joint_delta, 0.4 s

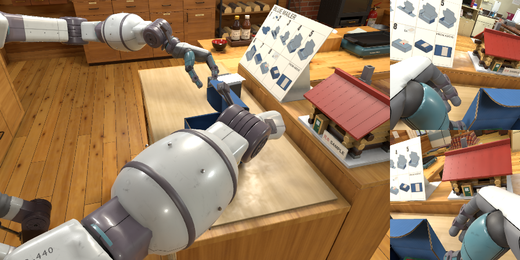R joints 99 59 -71 96 94 -36 42, 836 -204 956, -2 72 -69, 100 3 0, 27, tips 21 34 153, 30 82 154, 6 81 154. L joints 91 54 -63 107 61 -42 76, 813 119 958, 9 -72 -69, -99 -11 -1, 27, tips 21 -34 153, 30 -82 155, 5 -81 155. Torso joints 385. Base. Camera 538 -760 1388, 21 79 -57, 96 -26 -1

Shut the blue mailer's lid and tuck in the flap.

R515438532402602375257501t500500500 L555464476409693466204501t500500500i500500500 B500500500
